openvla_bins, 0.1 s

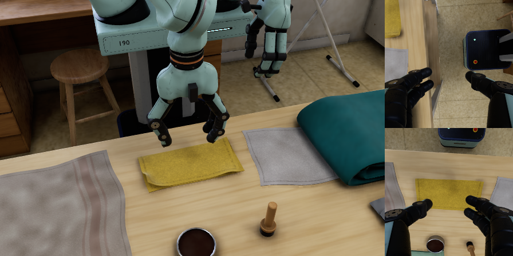R -8 12 788, 1 74 68, 97 -18 19, 71, tips 0 -48 177, 15 46 178, -15 46 178. L 168 -175 979, -18 76 62, -27 -64 71, 71, tips 0 48 177, 15 -46 178, -15 -46 178. Camera 630, 0 -74 -67

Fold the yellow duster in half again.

128 128 128 128 127 127 120 128 128 128 128 128 128 128 128 128 128 128 128 128 128 128 121 128 128 128 128 128 128 128 128 128
